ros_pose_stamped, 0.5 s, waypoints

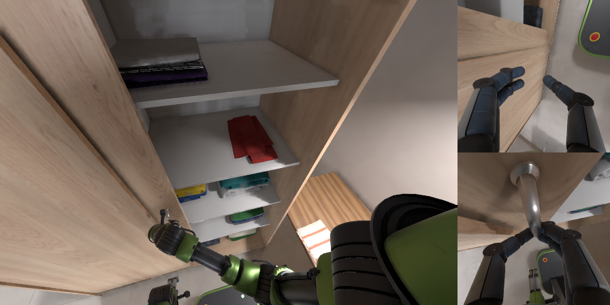R 446 170 1052, 55 -8 -83, -14 -99 1, 0, tips 0 -7 142, 12 4 144, -12 13 146. L 254 218 767, 50 0 -87, -87 0 -50, 29, tips 0 24 145, 12 -22 147, -12 -23 147. Base. Head -14 46. Camera 111 -19 1814, 67 -17 -72, -25 -97 0
right_pose: {position: {x: 0.4462, y: 0.1701, z: 1.0518}, orientation: {x: 0.955, y: -0.064, z: 0.289, w: 0.025}}
right_gripper: {position: 0.0000}
right_thumb: {thumb_x: 0.0000, thumb_y: -0.0070, thumb_z: 0.1421}
right_index: {index_x: 0.0115, index_y: 0.0042, index_z: 0.1437}
right_middle: {middle_x: -0.0115, middle_y: 0.0129, middle_z: 0.1460}
left_pose: {position: {x: 0.2537, y: 0.2179, z: 0.7668}, orientation: {x: -0.682, y: 0.685, z: -0.182, w: 0.183}}
left_gripper: {position: 0.0290}
left_thumb: {thumb_x: 0.0000, thumb_y: 0.0236, thumb_z: 0.1455}
left_index: {index_x: 0.0115, index_y: -0.0225, index_z: 0.1467}
left_middle: {middle_x: -0.0115, middle_y: -0.0225, middle_z: 0.1467}
base: {forward: 0.0000, left: 0.0000, turn_left: 0.000}
head: {pan: -0.251, tilt: 0.799}

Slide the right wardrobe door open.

right_pose: {position: {x: 0.4460, y: 0.1788, z: 1.0532}, orientation: {x: 0.954, y: -0.064, z: 0.291, w: 0.022}}
right_thumb: {thumb_x: 0.0000, thumb_y: 0.0086, thumb_z: 0.1340}
right_index: {index_x: 0.0115, index_y: -0.0049, index_z: 0.1386}
right_middle: {middle_x: -0.0115, middle_y: -0.0071, middle_z: 0.1380}
left_pose: {position: {x: 0.2536, y: 0.2178, z: 0.7669}, orientation: {x: -0.682, y: 0.685, z: -0.182, w: 0.183}}
left_gripper: {position: 0.0288}
left_thumb: {thumb_x: 0.0000, thumb_y: 0.0230, thumb_z: 0.1454}
left_index: {index_x: 0.0115, index_y: -0.0217, index_z: 0.1466}
left_middle: {middle_x: -0.0115, middle_y: -0.0220, middle_z: 0.1466}
head: {pan: -0.250, tilt: 0.799}
